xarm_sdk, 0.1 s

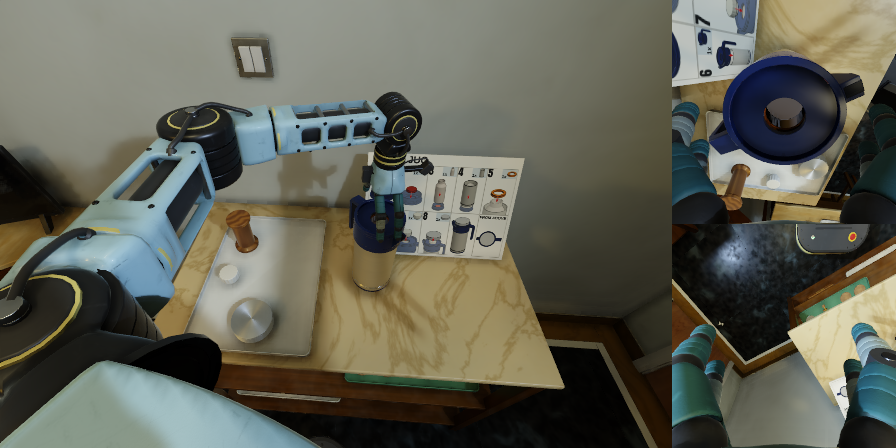R 365 -303 419, 0 0 -100, 0 100 0, 112, tips 19 -66 131, 19 66 131, -19 66 131, -19 -66 131. L 555 219 267, 0 0 -100, -76 -65 0, 112, tips 18 77 124, 19 -77 124, -19 -77 124, -19 78 124. Base. Head 34 48. Camera 119 44 735, 55 38 -74, 56 -83 0
right.set_servo_cartesian([365.3, -303.3, 418.5, 179.9, -0.1, 180.0])
right.set_gripper_position(850)
right.move_thumb(18.6, -65.8, 131.2)
right.move_index(18.6, 65.7, 131.2)
right.move_middle(-18.6, 65.7, 131.2)
right.move_ring(-18.6, -65.7, 131.2)
left.set_servo_cartesian([555.2, 218.7, 267.5, 179.9, 0.2, -49.2])
left.set_gripper_position(850)
left.move_thumb(18.3, 76.8, 123.9)
left.move_index(18.6, -76.8, 124.3)
left.move_middle(-18.6, -77.3, 124.2)
left.move_ring(-18.6, 77.7, 123.8)
base.move(0.0, 0.0, 0.0)
head.move(34.1, 47.9)

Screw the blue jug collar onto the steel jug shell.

right.set_servo_cartesian([365.4, -303.2, 418.4, 179.9, 0.0, 180.0])
left.set_servo_cartesian([555.1, 218.6, 266.9, 179.9, 0.3, -16.2])
left.move_thumb(18.4, 77.5, 123.8)
left.move_middle(-18.6, -77.9, 123.6)
left.move_ring(-18.6, 78.3, 123.5)
